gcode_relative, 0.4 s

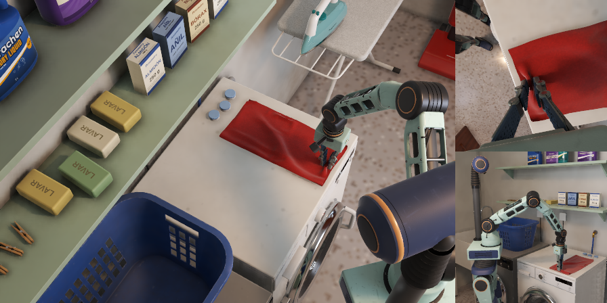R 544 28 873, -1 0 -100, 71 70 -1, 14. Camera -382 515 2478, 55 -9 -83, -23 -97 -4

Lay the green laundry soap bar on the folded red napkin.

G91 G1 X-3.7 Y-3.7 Z0.1 A0.0 B0.0 C0.0 S17.7
